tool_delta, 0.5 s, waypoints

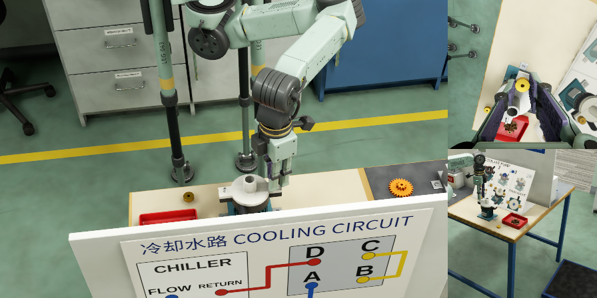R 58 982 822, 0 100 0, 43 0 -90, 23. Camera 1115, -4 73 68, 100 5 0

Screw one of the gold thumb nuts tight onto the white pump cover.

R500500510500500500491
